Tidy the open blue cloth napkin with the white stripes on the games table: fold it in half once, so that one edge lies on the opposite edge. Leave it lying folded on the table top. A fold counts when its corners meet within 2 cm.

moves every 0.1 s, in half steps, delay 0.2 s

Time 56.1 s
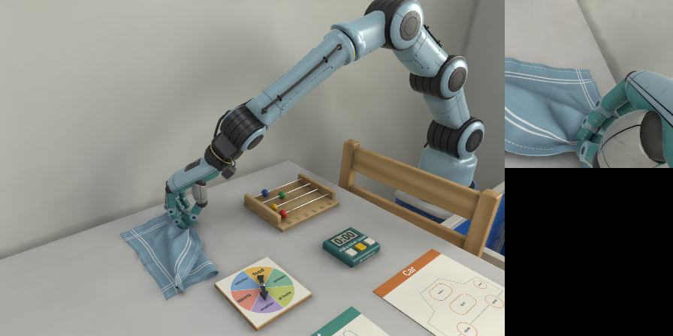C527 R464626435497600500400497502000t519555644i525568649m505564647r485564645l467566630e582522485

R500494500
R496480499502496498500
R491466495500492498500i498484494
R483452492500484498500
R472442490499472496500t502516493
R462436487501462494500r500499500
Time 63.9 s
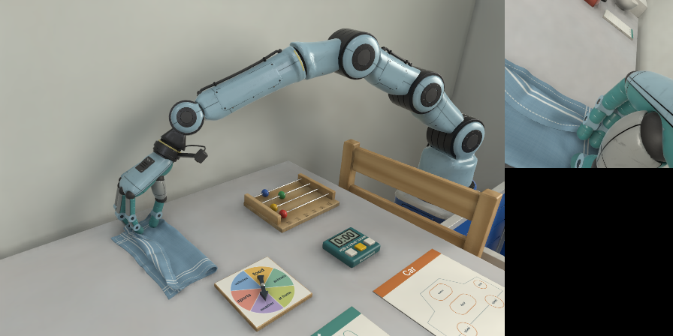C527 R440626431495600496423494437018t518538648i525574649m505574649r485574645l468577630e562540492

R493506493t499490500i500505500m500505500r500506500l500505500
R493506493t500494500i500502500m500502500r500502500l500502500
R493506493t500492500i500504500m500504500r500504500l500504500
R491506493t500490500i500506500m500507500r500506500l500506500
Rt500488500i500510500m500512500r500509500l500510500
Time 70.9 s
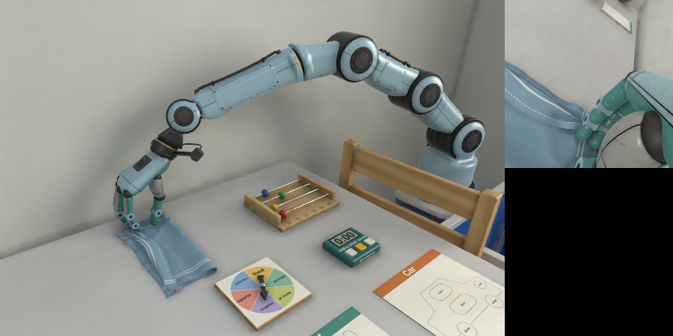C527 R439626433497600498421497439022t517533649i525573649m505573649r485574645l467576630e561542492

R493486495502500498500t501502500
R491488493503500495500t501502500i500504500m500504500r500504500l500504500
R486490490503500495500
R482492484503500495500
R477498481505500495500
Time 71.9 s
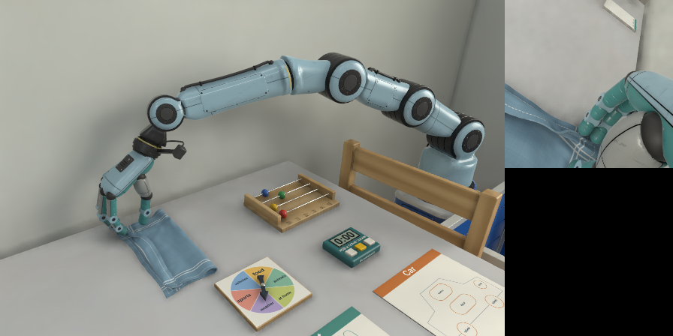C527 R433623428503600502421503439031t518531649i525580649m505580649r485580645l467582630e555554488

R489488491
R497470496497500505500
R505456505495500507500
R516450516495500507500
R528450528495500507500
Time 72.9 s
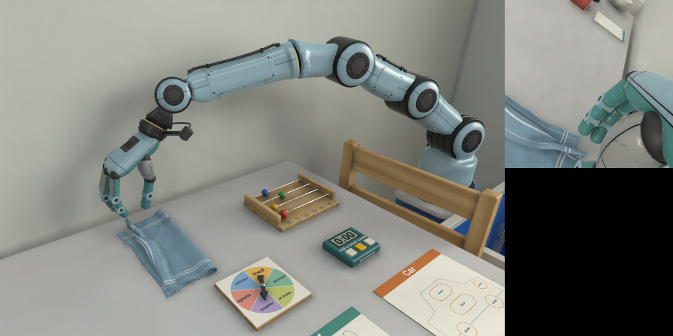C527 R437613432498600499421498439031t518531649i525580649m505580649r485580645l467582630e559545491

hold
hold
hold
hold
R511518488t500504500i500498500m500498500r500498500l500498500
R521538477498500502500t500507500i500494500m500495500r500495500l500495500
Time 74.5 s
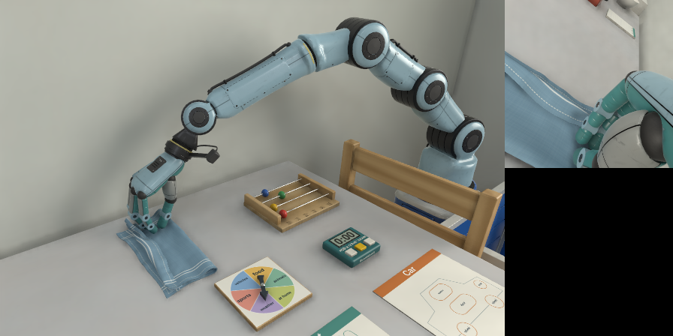C527 R447626430496600497421495439005t518545647i525567649m505569649r485569645l467572630e566534491

R495502495t499487503i500510502m500507501r500505500l500504500
R491504493t499490502i500504501m500503501r500502500l500501500
R490506489t500488502i500504500m500504500r500504500l500503500
R488506489t500491501i500500499m500501500r500501500l500501500
R488508489t500489501i500504500m500504500r500504500l500505500
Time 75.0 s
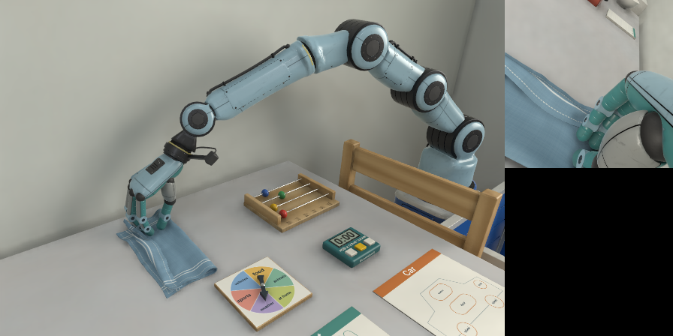C527 R446626429495600497421494439013t518541648i525572650m505572649r485572645l467574630e565535491

R489508491t500493500i500501500m500501500r500501500l500501500
R489508491t500492500i500504500m500504500r500504500l500504499
R489508491t500495500i500502500m500502500r500502500l500502499
R488508489t500494500i500505500m500505500r500505500l500505500
R488508489t500497500
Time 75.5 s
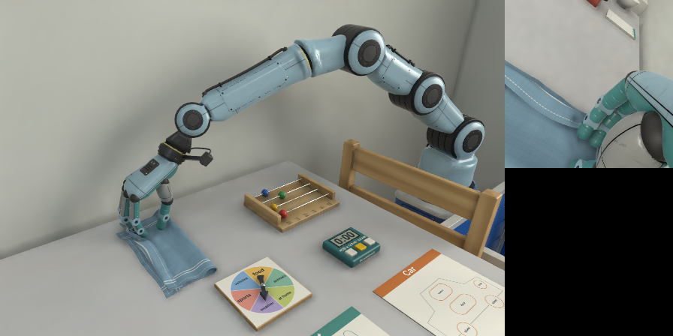C527 R444626427496600497421495439028t518530648i525575649m505576649r485576645l467578630e564538489

R488508489t500496500i500506500m500506500r500506500l500506500
R489508491t500499500i500503500m500503500r500503500l500503500
R491506491t500497500i500505500m500505500r500505500l500506500
R493506493t500495499i500507500m500507500r500507500l500507500
Rt500492499i500510500m500510500r500510500l501510500
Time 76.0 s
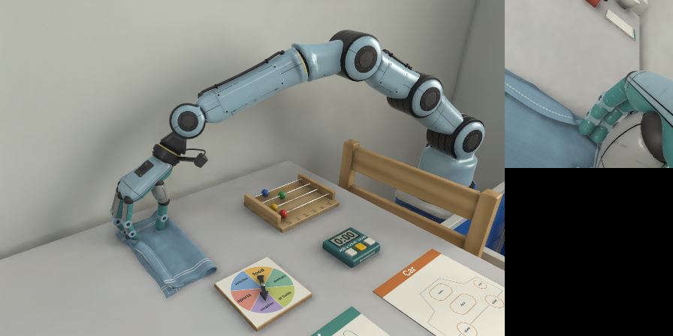C527 R441626426496600497421495439041t518523648i525582649m505582649r485582645l467585630e562541488

R498504498t501489499i500511500m500511500r500511500l501509500
R500492500t501486499i500511500m500511500r500511500l501510500
R500478502498500502500t501484499i500511500m500510500r500511500l500510500
R502464502t501488500i500507500m500507500
R504456501t500502501i500501500m500502500r500501500l500501500
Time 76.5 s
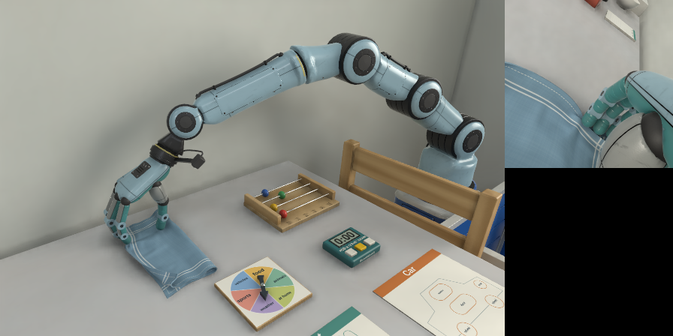C527 R440626425496600497421495438067t518511647i525596649m505596649r485596645l468598630e561542488

R513452508t499508502l500500499
R525448519t499503501m500498500r500499500l500499500
R535442532t500503500i500497500m500496500r500497500l500497500
R540436539t500504500i500495500m500495500r500495500l500495500
R544438544502500498500t500509500i500495500m500495500
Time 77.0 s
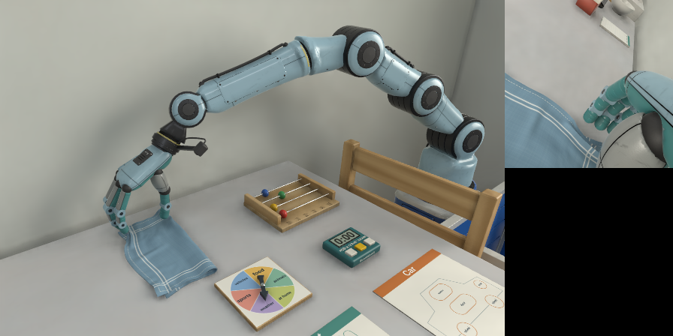C527 R443617427495600496421493439076t518507648i525600649m504601649r485601645l467604630e566534491

R542444543t500505500r500496500l500497500
R533460532t500505500
Rt500502500i500498500m500499500
Rt500506500i500496500m500498500
Rt500502500i500499500m500500499
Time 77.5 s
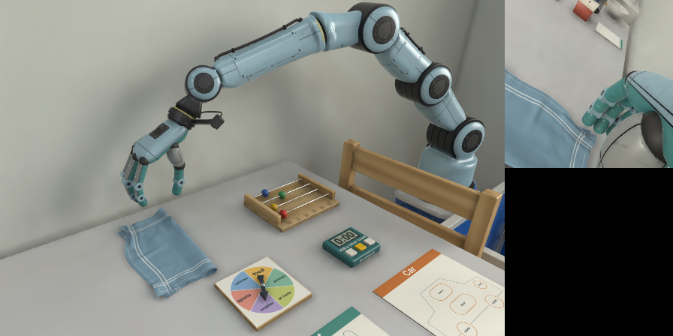C527 R450606434495600496421494439063t518514648i525595649m505595649r485595645l467598630e573524495

Ri500501500
R500498500m500501500
hold
R503500494t500498500i500502500m500501500r500502500l500502500
R517504459503500495500t500497500i500503500m500502500r500503500
R533508419507500491500t500498500i500502500m500501500r500501500l500501500
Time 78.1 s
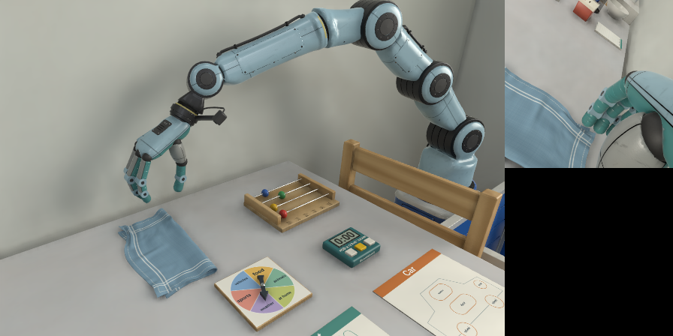C527 R451605435496600497421495439059t518517648i525594649m505595649r485595645l467598630e574523495

R547512385509500489500t500496500i500504500m500504500r500504500l500503500
R553514372510500486500t500499500i500501500m500502500r500501500l500501500
R551520372510500486500t500496500i500504500m500504500r500504500l500503500
R548524376511500488500t500499500i500501500m500501500r500501500l500501500
R539530388509500489500t500495500i500504500m500504500r500504500l500504500
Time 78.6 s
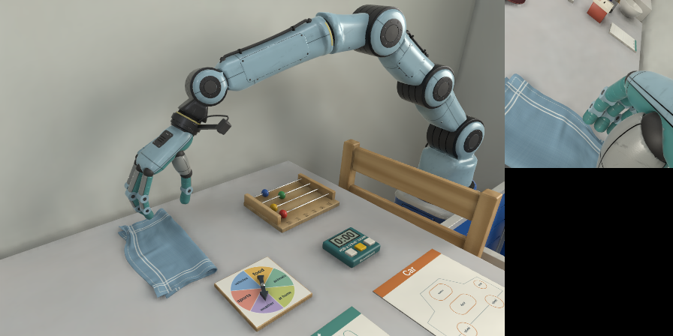C527 R457607419501600501421501438067t518513648i525598649m505598649r485599645l467601630e574527487

R532530399507500491500t500499500i500501500m500501500r500501500l500501500
R524532410507500491500t500496500i500504500m500504500r500504500l500503500
R521532420507500493500t500497500i500503500m500503500
R514524443i500503500l501501500
R508512469502500498500l500501500
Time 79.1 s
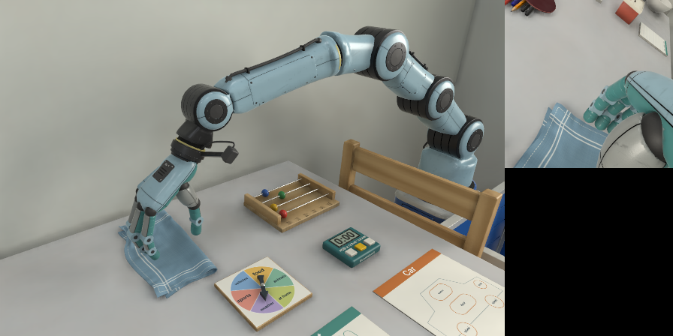C527 R465612397509599507422511439074t518510648i525602649m504602649r485602645l467605630e572538472

R503502490
hold
hold
hold
R514478528496500503500t500498500i500502500m500502500r500502500l500502499
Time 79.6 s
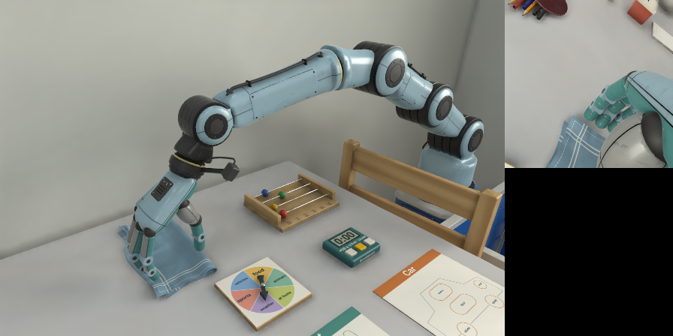C527 R467615390511599509422514439079t518507648i525604649m504604649r485605645l467607630e571544467

R526454557493500507500
R537432580491500511500t500497500i500503500m500503500r500503500l500503499
R540428587491500511500i500501500
R544436597491500509500t500497500i500503500m500503500r500503500l499506498
R545438605493500509500i500502500l500503499
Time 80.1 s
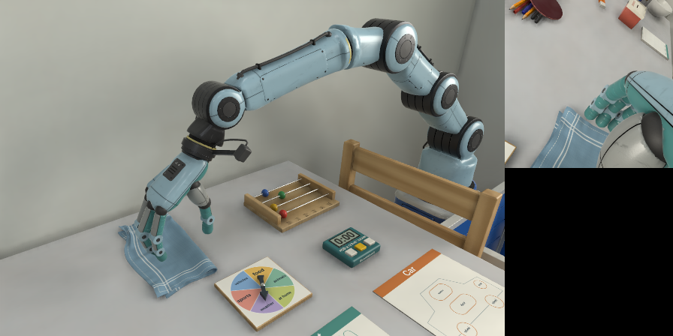C527 R471609398507600506421509439084t518505648i525607649m504607649r485607645l467607630e576532473

R546444613495500507500t500496500i500504500m500503500r500503499l500503499
R545450619495500507500t500498500i500501500
R547452621t500496500i500503500m500504500r500504500l500503499
R547452623497500505500t500498500m500502500r500502500
R550450624497500505500t500496500i500504500m500504500r501504500l500503498
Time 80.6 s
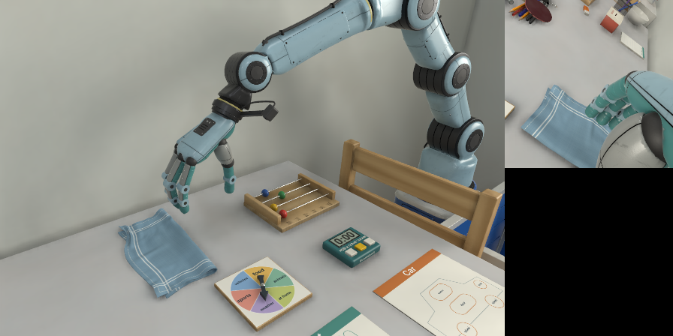C527 R480597420501600500421501438091t517501648i525610649m504610649r485611644l467612628e591511490

R549452618497500505500
R536466586r500502500
R521482548
hold
hold
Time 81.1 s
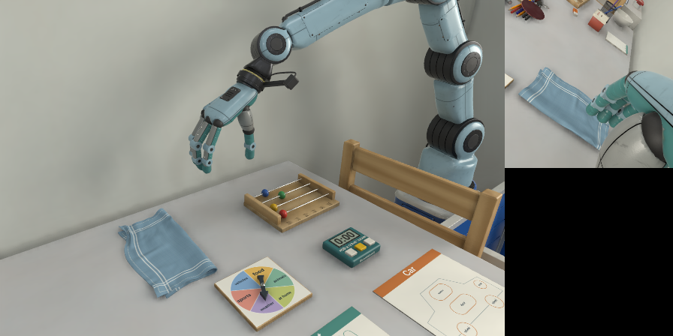C527 R489588442497600497421496439100t517497648i525614649m504615649r485615645l468611628e606498505

hold
hold
hold
hold
hold
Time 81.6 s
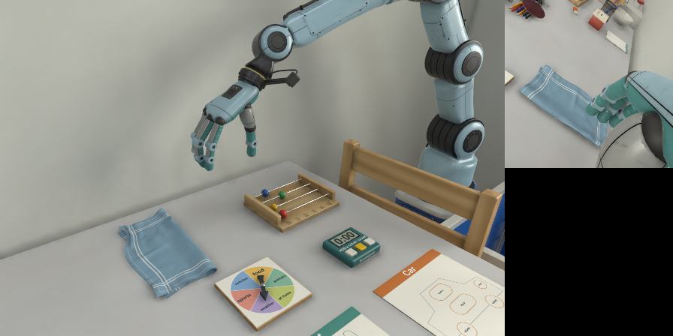C527 R489588443498600498421497438100t517497648i525614649m504615649r485615645l468611628e607497506

hold
hold
hold
hold
hold
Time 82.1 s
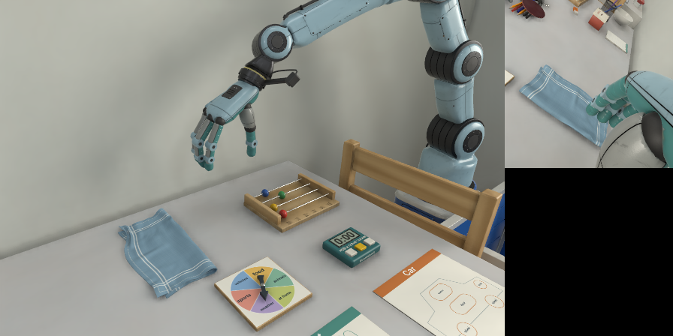C527 R489588443498600498421497438100t517497648i525614649m504615649r485615645l468611628e607497506

done
